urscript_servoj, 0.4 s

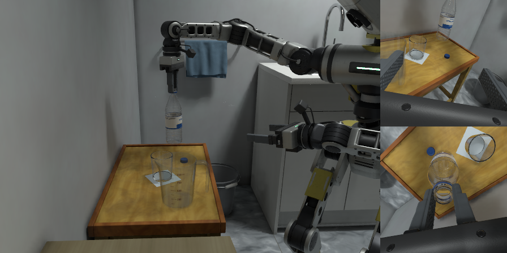R joints 3 108 -7 78 -71 91 -124, 339 -592 313, 0 0 -100, 94 35 0, 25. L joints 61 17 -85 99 -73 16 -46, 361 -197 238, -4 -98 -17, -100 4 0, 110. Torso joints 275. Camera 1140 230 539, -70 -64 -31, -68 74 0
servoj([0.0593, 1.8935, -0.1156, 1.3538, -1.2428, 1.5924, -2.1668]) # right
rq_move(197) # right
servoj([1.0662, 0.2961, -1.4755, 1.7362, -1.2692, 0.2741, -0.7971]) # left
rq_move(0) # left
set_torso([0.275])

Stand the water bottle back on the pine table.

servoj([-0.2110, 1.8930, 0.0390, 1.1161, -1.2107, 1.5517, -2.3418]) # right
rq_move(210) # right
servoj([1.0646, 0.2957, -1.4743, 1.7356, -1.2684, 0.2753, -0.7992]) # left
